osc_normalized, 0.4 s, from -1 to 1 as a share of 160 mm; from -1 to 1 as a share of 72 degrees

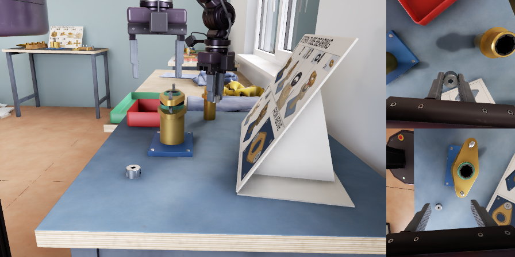R 411 -66 187, 0 0 -100, 98 20 0, 76. L 549 134 95, -1 0 -100, 66 75 -1, 26. Base. Camera 474 -697 273, 2 95 -31, 100 -1 2

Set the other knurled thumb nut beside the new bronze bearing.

[0.143, 0.355, -0.090, -0.002, 0.001, -0.145, -0.38, 0.099, 0.078, -0.378, 0.001, 0.000, -0.058, 1.00, 0.000, 0.000, 0.000]
